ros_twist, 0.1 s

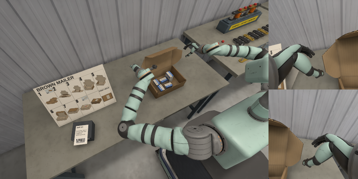R 610 -198 206, 38 40 -83, 88 -43 20, 57, tips 13 4 105, 17 74 106, 4 74 106. L 610 202 208, 38 -40 -84, -88 -44 -19, 57, tips 13 -4 104, 18 -74 106, 3 -74 105. Base. Camera 60 495 896, 51 -24 -83, -45 -89 -2

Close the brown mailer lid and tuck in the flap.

right_twist: {linear: {x: 0.085, y: -0.052, z: -0.009}, angular: {x: -0.55, y: -0.52, z: 0.95}}
right_gripper: {position: 0.057}
right_thumb: {thumb_x: 0.000, thumb_y: 0.000, thumb_z: 0.000}
right_index: {index_x: 0.000, index_y: 0.000, index_z: 0.000}
right_middle: {middle_x: 0.000, middle_y: 0.000, middle_z: 0.000}
left_twist: {linear: {x: 0.092, y: 0.056, z: 0.001}, angular: {x: 0.52, y: -0.52, z: -0.95}}
left_gripper: {position: 0.057}
left_thumb: {thumb_x: 0.000, thumb_y: 0.000, thumb_z: 0.000}
left_index: {index_x: 0.000, index_y: 0.000, index_z: 0.000}
left_middle: {middle_x: 0.000, middle_y: 0.000, middle_z: 0.000}
cmd_vel: {linear: {x: 0.000, y: 0.000}, angular: {z: 0.00}}
